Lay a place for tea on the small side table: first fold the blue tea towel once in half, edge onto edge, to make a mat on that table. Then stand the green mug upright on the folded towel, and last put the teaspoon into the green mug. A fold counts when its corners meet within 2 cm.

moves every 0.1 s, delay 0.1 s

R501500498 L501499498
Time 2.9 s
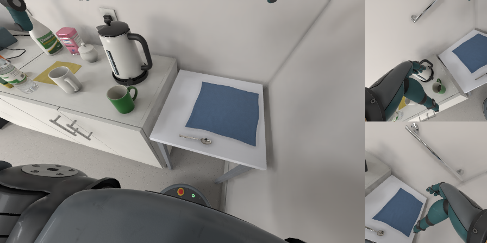C559 R537515328500600500527500596096t515488623i521606624m504606625r487607622l472604602e572497261 L452518314500600500473500404096t515512623i521394624m504394625r487393622l472396602e402505253

Rm500498500
Ri498500500m500481499r500489501l500498501
Ri496500500m500456485r500458494l502476507 L501500499
Ri495500500m502444462r502436467l506446496
Rm502457456r503448447l507438468
Ri498500500m502481468r502476454l504461454
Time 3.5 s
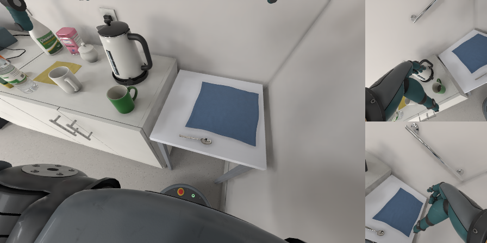C559 R537515328500600500527500596074t515488623i516605624m505548592r489543592l477551599e572497261 L452518314500600500473500404096t515512623i521394624m504394625r487393622l472396602e402505253

Rm501495486r501496475l502487462
Rm500499493r500500493l500501484
Ri499499500m500500495r500500497l501500495
R493510506499498499500t500506501i499494501l501500497
R482526518498495497500t500511501i500489501r500500499
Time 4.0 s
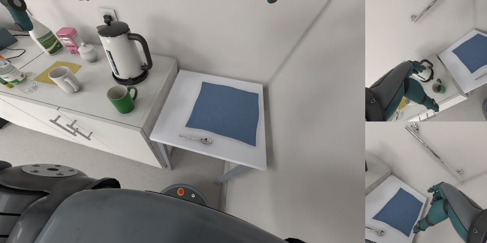C559 R537515329500600500527500596071t515488623i515604624m506543575r490540567l479539561e572497261 L452518314500600500473500404096t515512623i521394624m504394625r487393622l472396602e402505254

R475536526497493496500t500512501i500486501l500500499 L500500499
R473539527497493496500t500513500i500487500
R475539523498494496500t500513500i500487500
R478540517499495497500t500513500i500489500
R481542510500497498500t500507500i500494500
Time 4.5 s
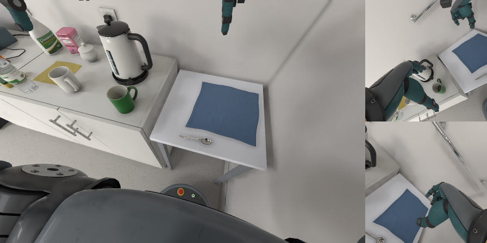C559 R524535342508600494516504599042t515507624i515584625m506544574r490540566l479539560e563503272 L452518314500600500473500404096t515512623i521394624m504394625r487393622l472396602e402505253

R485544503501499499500t500505500i500496500
R488546496502500500500t500503500
R491548490503502501500t499500500
R493550484504504502500t500506500i500492500m500500499r500500498l500500499
R494550481504505502500t500501500i500499500m501500500r500500499l501500500
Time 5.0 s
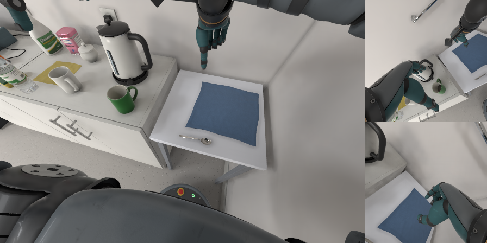C559 R516561342509600497516501599033t515514624i515578625m506544574r490540566l479539560e563511278 L452518314500600500473500404096t515512623i521394624m504394625r487393622l472396602e402505253

R495550480504505502500t500505500i500496500m500500499
R494551481504505503500t500499500i500504500m500500501r500500501
R494551481504505503500e495516509
R494550480504506502500
R495550480504506502500
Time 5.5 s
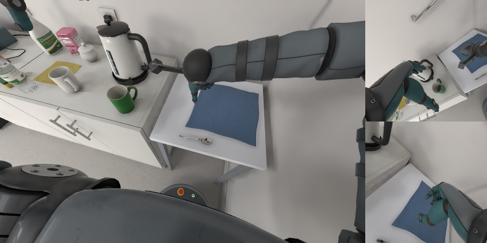C559 R512589332505600504525494597030t515516624i515578625m506544574r490540566l479539560e564519281 L452518314500600500473500404096t515512623i521394624m504394625r487393622l472396602e402505253

R495551480504505502500
R496537485503504502500
R498515493502502501500
R501502498
hold
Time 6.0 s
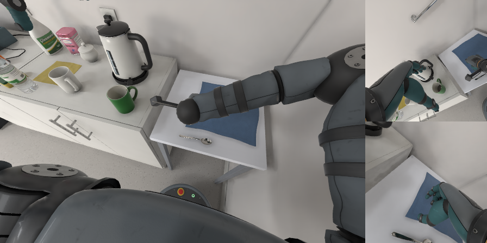C559 R510607325503599510532490594030t515516624i515578625m506544575r490540566l479539560e559530286 L452518314500600500473500404096t515512623i521394624m504394625r487393622l472396602e402505253

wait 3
R501499499
hold
hold
R500512498500499500500e499513503
R499525497500498500500e501528505
R499530496500498500500e501528504
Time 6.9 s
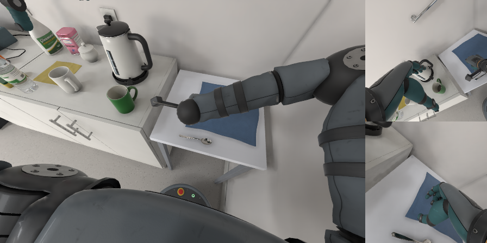C559 R510609325503600509531490595031t515516624i515578625m506544575r490540566l479539560e560532287 L452518314500600500473500404096t515512623i521394624m504394625r487393622l472396602e402505253

R499528497500498500500
R499521498
R499514498
R500510498
R501507499
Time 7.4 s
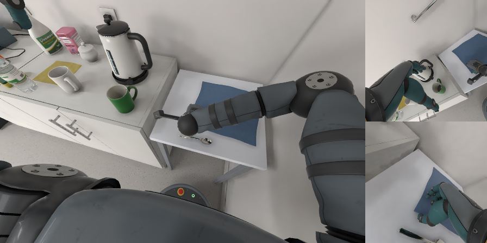C559 R509622324503600509528490595031t515516624i515578625m506544575r490540566l479539560e558542288 L452517314500600500473500404096t515512623i521394624m504394625r487393622l472396602e402504253

hold
R502507499
Rt502499501
hold
R502506498t502503501i500497500
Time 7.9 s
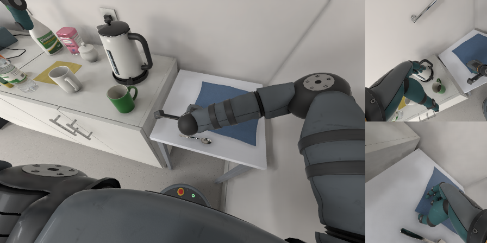C559 R509622325502600509528491595031t514515624i515578625m506544575r490540566l479539560e558542289 L452517315500600500473500404096t515512623i521394624m504394625r487393622l472396602e403504254

R502503498t501504500i500496500m500500499
R502500499502500499500t502509499i501491499m500500497r500500497l500500498
R502500500503500499500t501514498i501487498l500500497
R501500500504500499500t501512499i501491499m500500497r500500497l501500497
Rt501512498i501490498m500500497r500500497l501501497
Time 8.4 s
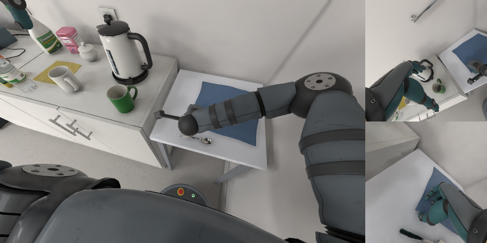C559 R510622325503599510528489595015t515525623i516567624m506544572r490540564l479539557e558542288 L452517314500600500473500404096t515512623i521394624m504394625r487393622l472396602e403504253

R501499499503500499500t501510498i501491498m500500497r500500497
R501499499503500499500t500509498i500491498m500500497r500500497l500500498e500505501
R500499499503500499500t500506499i500494499m500500497r500500497l500500498e501509501
R501500500503500499500t500505499i500496499m500500497l500500498e500508500
R501500500504500499500t500505499i500495499m500500497r500501497l500501498e500508500
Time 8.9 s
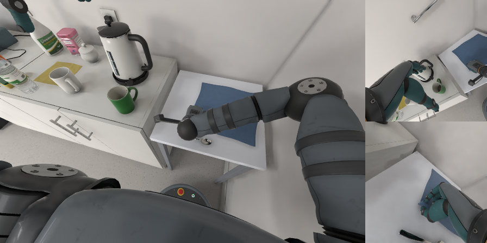C559 R510623325505599515528484595000t516536622i517558622m506544568r490540560l479539554e558545288 L452518314500600500473500404096t515512623i521394624m504394625r487393622l472396602e402505253

R501499500505500499500t500506499i501494499m500500497l500501498e500508500
R500500499505500499500e500511499
R500500499506500499500t500507498i501494498m500501498r500501499l500501499
R501501499506500499500t500508498i501493498l500501499e498509500
R501501499503500499500m500501499r499501499
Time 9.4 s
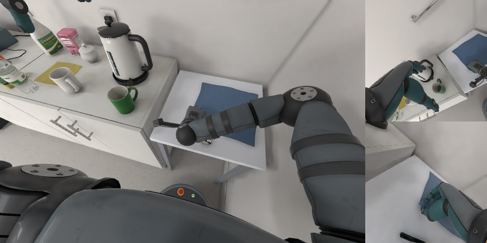C559 R510624326507597524528475593000t516537622i517556623m506544564r490541557l478541552e558550288 L452519314500600500473500404096t515512623i521394624m504394625r487393622l472396602e402505253

R501499500r499501499
Rt500508498i501492498r499502499
hold
Rt500509497i501491497
R501499500t500510497
R502491504501499500500
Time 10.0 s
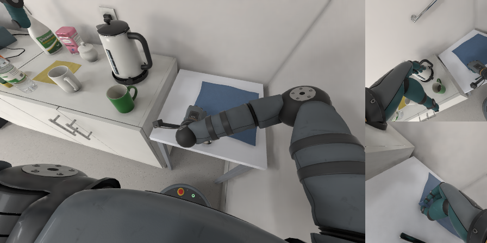C559 R510622326508596526527473592000t516538623i516556624m506545563r490543556l478542551e558550288 L452517314500600500473500404096t515512623i521394624m504394625r487393622l472396602e403504253

R504483510i501491497
R505480515500498500500
R506480519500496500500i502490497
R508480524500495500500
R510482528501495500500t501511496
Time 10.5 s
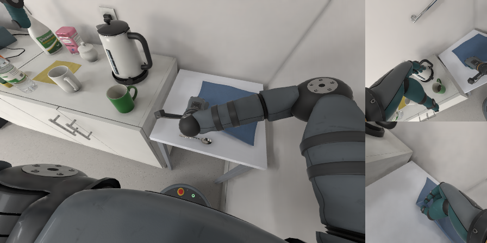C559 R512614333507596527524472593000t516538623i516556624m506545563r490543556l478542551e562543288 L452517314500600500473500404096t515512623i521394624m504394625r487393622l472396602e403504253

R510483530501495500500t500511496i501490496
R510485531501495500500
R510486533501494500500
R510489533501494500500
R511490533501494501500
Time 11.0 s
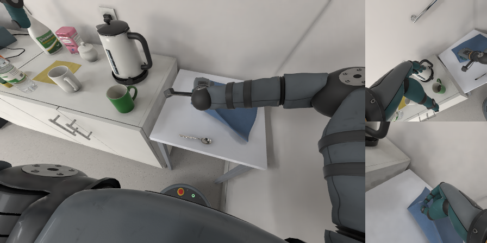C559 R517606350505596528514472595000t516538623i516555624m506545563r490543556l478542551e566538286 L452517314500600500473500404096t515512623i521394624m504394625r487393622l472396602e403504253

R511492532501494501500
R510499529501495500500
R508508526501496500500
R507515524501497500500
R507520521500497500500
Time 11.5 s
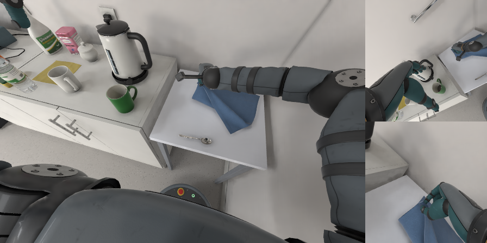C559 R522604368501596529505471596000t517538623i516555624m506545563r490543556l478542551e565540286 L452517314500600500473500404096t515512623i521394624m504394625r487393622l472396602e402504253

R506522517500497500500
R505521514501498500500
R503519511
R503516508
R502510503
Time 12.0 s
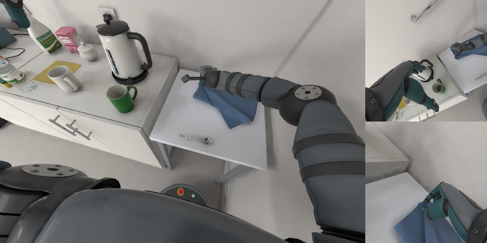C559 R525615378500596529501471596000t517538623i516555624m507545563r490543556l478542551e558550288 L452517314500600500473500404096t515512623i521394624m504394625r487393622l472396602e402504253

hold
hold
hold
hold
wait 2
R500499497
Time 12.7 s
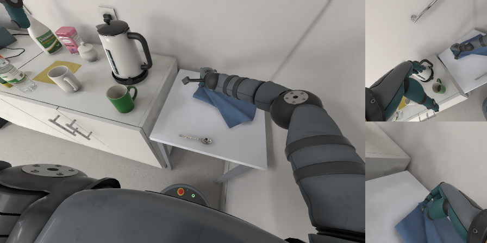C559 R525618379500596529501471596000t517538623i516555624m506545563r490543556l478542551e557552288 L452517314500600500473500404096t515512623i521394624m504394625r487393622l472396602e403504253

hold
hold
hold
R495489490496502500500
R489479481493504501500e505482500
R487475478492504501500
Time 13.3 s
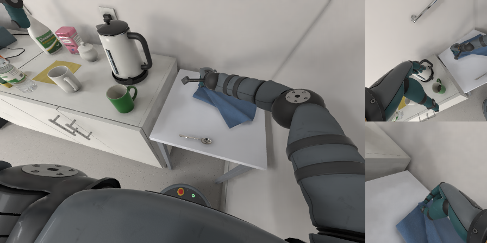C559 R523615376501597526503474597000t517538623i516555624m507545563r490543556l478542551e558548288 L452517314500600500473500404096t515512623i521394624m504394625r487393622l472396602e402504253

R488475478491504501500
R490474481491504500500
R491473485491504500500
R493472490492504501500
R496472495493503501500e494495501
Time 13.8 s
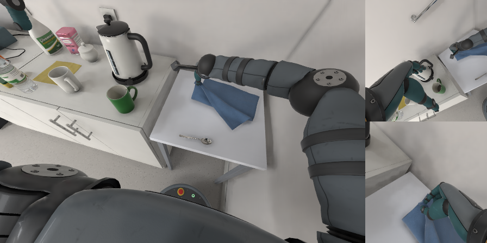C559 R518603367501599512510488599000t517538623i516555624m507545563r490543556l478542551e558539288 L452517314500600500473500404096t515512623i521394624m504394625r487393622l472396602e402505253

R499482497495502500500e496500500
R501495498498501500500e496501501
R501499499e497501501
Re499502500
hold
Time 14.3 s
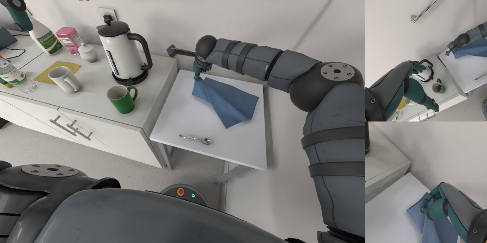C559 R517596366501600505514495599000t517538623i516555624m506545563r490543556l478542551e557537288 L452518314500600500473500404096t515512623i521394624m504394625r487393622l472396602e402505253

hold
hold
R501490500e499502500
R501482501e499501500
R501486500e499501500
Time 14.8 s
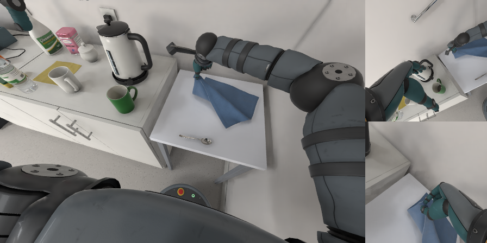C559 R516593366501600505514495599000t517538623i516555624m507545563r490543556l478542551e557537288 L452518314500600500473500404096t515512623i521394624m504394625r487393622l472396602e402505253

hold
hold
hold
R501499498
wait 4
R501499499 L501501498
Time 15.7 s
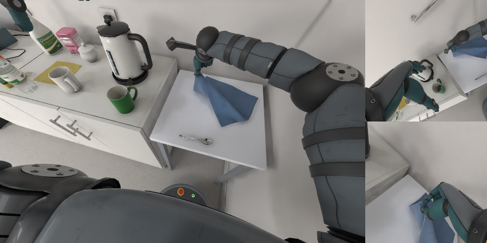C559 R517591366501600505514495599000t517538623i516555624m506545563r490543556l478542551e558538288 L452518314500600500473500404096t515512623i521394624m504394625r487393622l472396602e402505253

Re498504500 L501505498e501506501
Re498506500 L501510499e501511501
R500498498e498508500 L501512499e501513501
Re497509499 L501514498e500515501
Re497510499 L500517498e500518501
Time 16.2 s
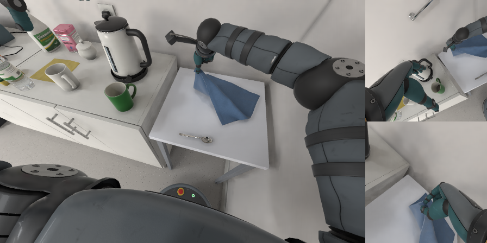C559 R516586366501600505514495599000t517538623i516555624m507545563r490543556l478542551e557535288 L452518314500600500473500404096t515512623i521394624m504394625r487393622l472396602e402504253

Re497511499 L500519499e500519501
Re496511499 L501519499e501519501
Re496512499 L501518498e501519501
R501499499e496511499 L501516498e501517502
Re496510500 L501514498e500514502
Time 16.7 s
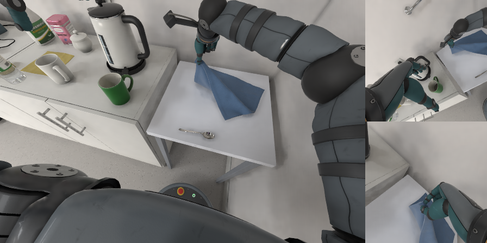C559 R517575367501600505514495599000t517538623i516555624m507545563r490543556l478542551e557529287 L452518314500600500473500404096t515512623i521394624m504394625r487393622l472396602e402504253

R500500498e496508500 L501511499e500512501
Re496506500 L501508499e501508501
hold
hold
hold
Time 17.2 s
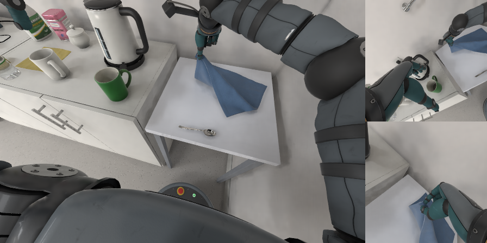C559 R516571367501600505514495599000t517538623i516555624m506545563r490543556l478542551e556528286 L452517314500600500473500404096t515512623i521394624m504394625r487393622l472396602e402504253

hold
R508505507505500502500
R515509515510500504500 L500500498
R518514517511500505500
R515517517510499505500
R512521517510499504500
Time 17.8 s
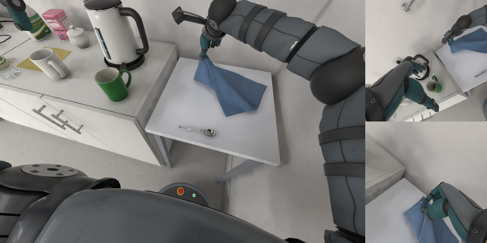C559 R521574372496599516514485598000t516538623i516555624m506545563r490543556l478542551e561532286 L452518314500600500473500404096t515512623i521394624m504394625r487393622l472396602e402505253

R511522517510500504500
R511523517509500504500
R513523518509500504500
R512523517510500504500
R511523517510500504500
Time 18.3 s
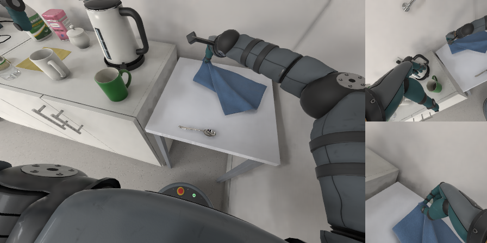C559 R527587384489594532515469594000t516538623i516555624m507545563r490543556l478542551e564542287 L452518314500600500473500404096t515512623i521394624m504394625r487393622l472396602e402505253

R510520515508500504500
R510517513506500503500
R509515510505500502500
R508513508504500501500
R505507504
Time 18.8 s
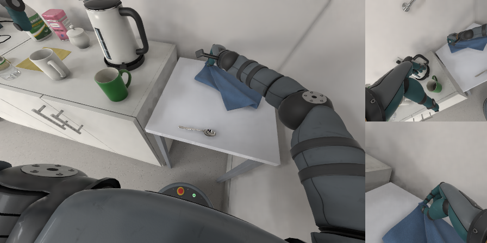C559 R533598393483588545517458589000t516538623i516556624m507545563r490543556l478542551e559554287 L452518314500600500473500404096t515512623i521394624m504394625r487393622l472396602e402505253

hold
R501499498501500500500
hold
hold
R501500501t500514495i502486495 L501500499
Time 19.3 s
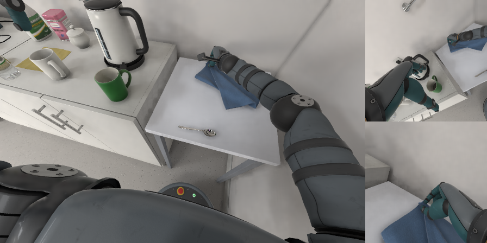C559 R533599394483587546517456588000t516538623i516556624m507545563r490543556l478542551e558555287 L452518314500600500473500404096t515512623i521394624m504394625r487393622l472396602e402505253

R501499505t502525489i505476488m500500501r500500501l500500501
R501497507t503531484i506470483
R501498504i506471484e464508501
R501500499t502521490i504479490m500500502r500499502l501499501e475507500
Rt499503498i500497498m500500504r500500504l501497503e489503500
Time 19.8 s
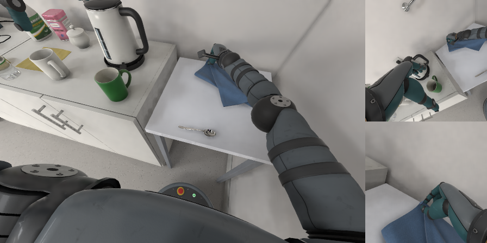C559 R534599398482587546517456588000t517539623i516555624m507545563r490543557l478542552e545557288 L452518314500600500473500404096t515512623i521394624m504394625r487393622l472396602e402505253

R502499497t499489501i499510501m500499506r500499504l501498507
Rt498487501i498512501r500498507
Rt499486501i499512501
Rt499494501i499506501m500500502
Ri500501500m500500502r500500502l500500501
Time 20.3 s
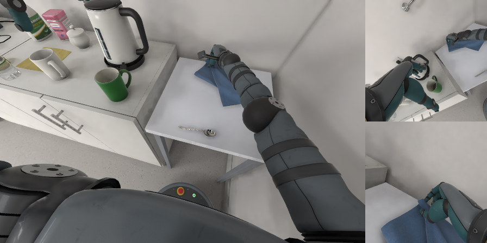C559 R534599398483587546517456588012t515528624i515566625m507544569r490540564l478539559e544557288 L452518314500600500473500404096t515512623i521394624m504394625r487393622l472396602e402505253

Rt500501500m500500502
Rt500501500i500498500m500500502
R501498497m500500502
Rm499500502
R501497497m499500502
R501494497
R501491498m500500501e508496501
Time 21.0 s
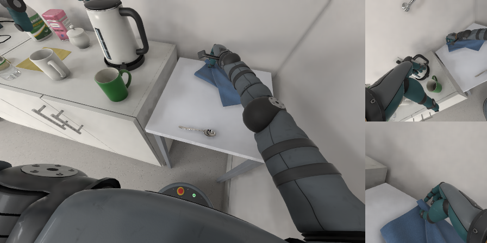C559 R534599398483587546517456588014t515527624i515567626m506543573r490540566l478539560e544557288 L452518314500600500473500404096t515512623i521394624m504394625r487393622l472396602e402505253

R501487497e518493502
R502483495e525490502
R499478492e528487499
R496474489499501500500t500497500i500502500e526486498
R500479479492507498500t500492500i500508500
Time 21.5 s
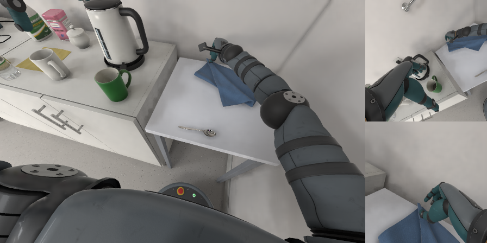C559 R534591397483587546517456588014t515527624i515567626m506543574r490540566l478539560e554552288 L452518314500600500473500404096t515512623i521394624m504394625r487393622l472396602e402505253

R504485470485514497500t500489500i500511500
R507488465482517496500
R507490465480518495500
R508491465480518495500
R507491464480518495500
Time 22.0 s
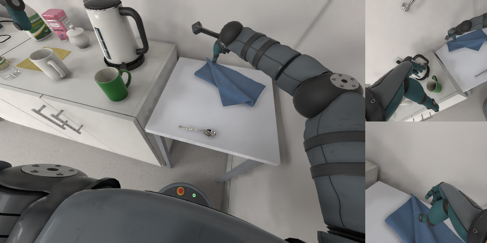C559 R537582381500597522540480589030t515516624i515578626m506543574r490540566l478539560e560539288 L452517314500600500473500404096t515512623i521394624m504394625r487393622l472396602e402505253

R507493463483518496500
R508496461487519498500
R510500458491521499500
R511504455495522499500
R511507452500524499500
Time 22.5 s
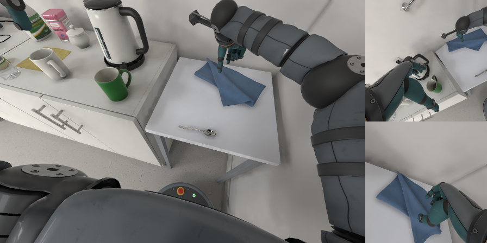C559 R542580362507600499567496574030t515515624i515578626m506543574r490540566l478539560e560534287 L452517314500600500473500404096t515512623i521394624m504394625r487393622l472396602e402505253

R511509450504525500500
R511511450505525500500e520496492
R511511453505523500500e514489492
R507507469503515500500e507491495
hold
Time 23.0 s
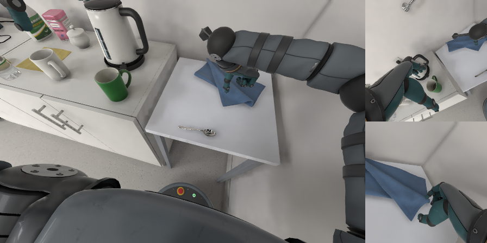C559 R549585335509599505593490535030t515515624i515578626m506543574r490540566l478539560e573530282 L452518314500600500473500404096t515512623i521394624m504394625r487393622l472396602e402505253

hold
hold
hold
hold
R500501498
hold
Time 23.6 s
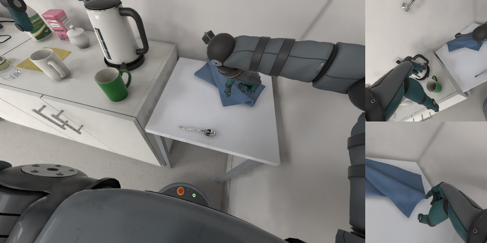C559 R549585334509600504594490533030t515515624i515578626m506543574r490540566l478539560e572530282 L452518314500600500473500404096t515512623i521394624m504394625r487393622l472396602e402505253

hold
R500500499
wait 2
R499512503e493500503
R497524506e488504506
R496528508
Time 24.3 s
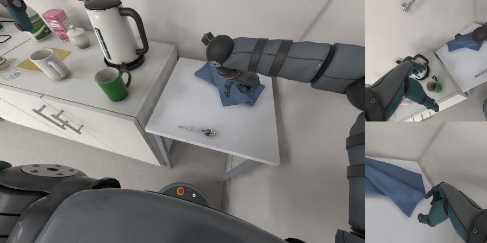C559 R548588335509600503594491533030t515515624i515578626m506543574r490540566l478539560e571530283 L452518314500600500473500404096t515512623i521394624m504394625r487393622l472396602e402505253

R496527508
R498522505
R500515501
R500510500
R500507499
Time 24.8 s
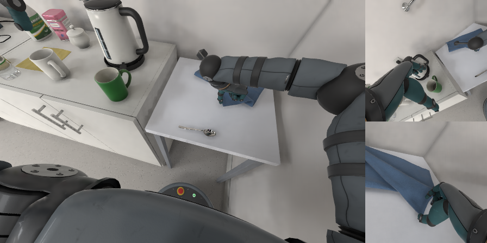C559 R546601338509600503594490533030t515515624i515578626m506543574r490540566l478539560e567536285 L452518314500600500473500404096t515512623i521394624m504394625r487393622l472396602e402505253

R500504499
hold
hold
R501500499500500499500t501502500i500497500
R502500499t501506500i501495499m500500499r500500499l501500499
R502500499500500498500t501511499i501490499m500500497r500500497l501500498
